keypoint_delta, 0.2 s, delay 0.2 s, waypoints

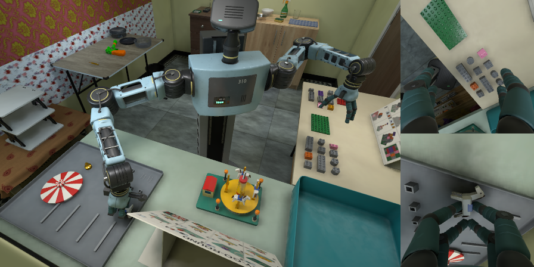R -296 753 379, -23 97 -2, -7 -3 -100, 13, tips 19 -14 131, 19 15 131, -19 7 131, -19 -5 131. L 640 597 784, -1 100 0, 54 0 -84, 112, tips 19 66 131, 19 -66 131, -19 -66 131, -19 66 131. Base. Camera 1575, 0 69 73, 100 -1 0

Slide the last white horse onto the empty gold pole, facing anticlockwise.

R498494501502500489501500514t500504499i500494498m500495498r500506497 L500500500t500500500r500500500 B500500500
